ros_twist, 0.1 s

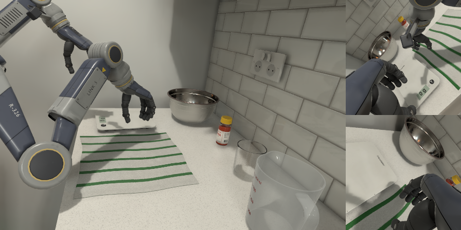R 458 -373 84, 1 -1 -100, 96 -27 1, 43, tips 15 18 124, 21 76 125, 4 76 125, -12 76 122, -28 79 109. L 417 -173 209, 6 3 -100, -56 83 -1, 46, tips 15 -16 125, 21 -77 126, 4 -77 125, -12 -77 122, -27 -79 109. Camera -99 -787 371, 84 41 -36, 48 -87 11

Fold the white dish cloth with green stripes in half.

right_twist: {linear: {x: 0.006, y: -0.121, z: 0.012}, angular: {x: 0.00, y: 0.01, z: 0.90}}
right_gripper: {position: 0.039}
right_thumb: {thumb_x: -0.008, thumb_y: -0.092, thumb_z: 0.017}
right_index: {index_x: 0.000, index_y: 0.045, index_z: 0.008}
right_middle: {middle_x: 0.000, middle_y: 0.016, middle_z: 0.004}
right_ring: {ring_x: 0.000, ring_y: 0.000, ring_z: 0.000}
right_little: {little_x: 0.000, little_y: 0.000, little_z: 0.000}
left_twist: {linear: {x: -0.122, y: -0.150, z: -0.083}, angular: {x: 0.03, y: -0.05, z: -1.23}}
left_gripper: {position: 0.038}
left_thumb: {thumb_x: 0.000, thumb_y: 0.000, thumb_z: 0.000}
left_index: {index_x: 0.000, index_y: 0.000, index_z: 0.000}
left_middle: {middle_x: 0.000, middle_y: 0.000, middle_z: 0.000}
left_ring: {ring_x: 0.000, ring_y: 0.000, ring_z: 0.000}
left_little: {little_x: 0.000, little_y: 0.000, little_z: 0.000}
